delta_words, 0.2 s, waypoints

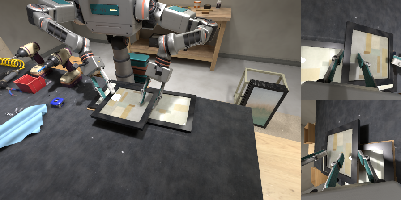R -238 476 593, 43 74 -51, -84 54 7, 53. L -31 480 518, -35 88 -32, -88 -20 42, 53. Camera 570, -3 67 74, 100 5 0

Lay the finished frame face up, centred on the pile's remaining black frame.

R right 71 up 4 away 31 tipnear 2 ccw 4 tipright 6 close 3 L right 54 up 1 away 39 tipaway 1 tipleft 1 close 3
